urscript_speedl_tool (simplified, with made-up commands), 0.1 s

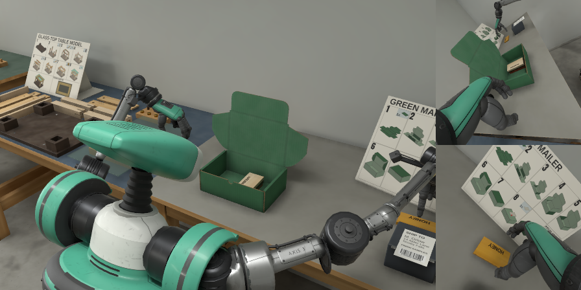R 568 747 1002, -1 100 0, 55 1 83, 81, tips 15 -1 124, 24 95 126, 7 95 126, -10 40 66, -21 39 59. L -159 682 1301, 7 100 -2, -97 7 23, 41, tips 15 -18 124, 24 -75 125, 7 -75 126, -10 -40 66, -22 -39 60. Base. Camera 1629, -1 48 88, 100 2 0

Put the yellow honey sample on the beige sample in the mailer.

right: speedl(in_tool([-0.011, 0.005, 0.061, 0.00, 0.00, 0.00]), a=5)
right: rq_move(41)
right: set_thumb([0.000, 0.000, 0.000])
right: set_index([0.000, 0.000, 0.000])
right: set_middle([0.000, 0.000, 0.000])
right: set_ring([0.000, 0.000, 0.000])
right: set_little([0.000, 0.000, 0.000])
left: speedl(in_tool([0.000, 0.000, 0.000, 0.00, 0.00, 0.00]), a=5)
left: rq_move(144)
left: set_thumb([0.000, 0.000, 0.000])
left: set_index([0.000, 0.000, 0.000])
left: set_middle([0.000, 0.000, 0.000])
left: set_ring([0.000, 0.000, 0.000])
left: set_little([0.000, 0.000, 0.000])
set_base([0.000, 0.000, 0.00])
